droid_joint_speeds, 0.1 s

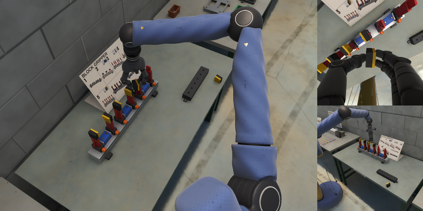R joints 130 41 -136 95 -69 28 -110, 809 -378 335, 0 2 -100, -37 -93 -2, 19, tips 0 -20 176, 15 21 178, -15 21 177. Torso joints 730. Base. Camera 107 147 1379, 41 -40 -82, -70 -71 0

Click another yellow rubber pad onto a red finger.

[-0.09, -0.21, -0.37, -0.63, 0.20, 0.31, -1.76, 0.97, 0.000, 0.000, 0.000, 0.000, 0.000, 0.000, 0.000, 0.000, 0.000, -0.001, 0.000, 0.000, 0.00]
